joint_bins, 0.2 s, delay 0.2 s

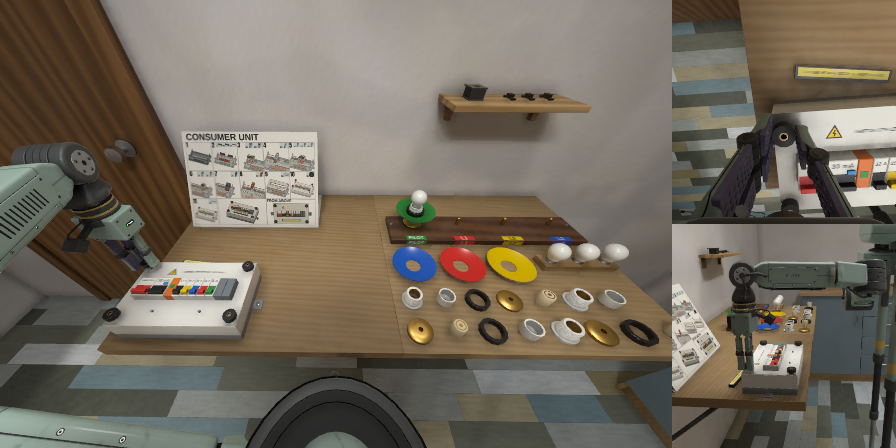R joints -94 109 91 80 71 93 -162, 579 458 94, 0 0 -100, -8 -100 0, 24. Torso joints 579. Base. Head 0 42. Camera 240 0 516, 74 0 -67, 0 -100 0

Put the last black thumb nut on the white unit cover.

128 128 128 129 128 128 128 0 128 128 128 128 128 128
